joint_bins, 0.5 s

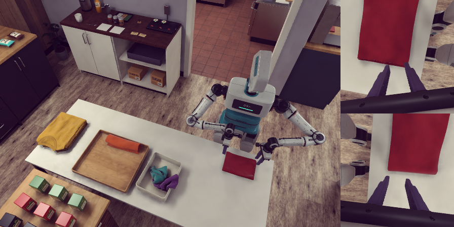R joints 51 26 -75 125 52 -103 -1, 322 -58 64, 11 4 -99, 99 -2 11, 46. L joints 58 63 -80 133 66 -78 -3, 323 203 63, 6 -13 -99, -95 -31 -2, 42. Torso joints 402. Base. Camera 1398 -106 1721, -59 -23 -77, -36 93 -1

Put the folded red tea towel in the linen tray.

143 93 102 99 136 132 147 98 133 95 108 131 103 97 107 94 127 128 128 128
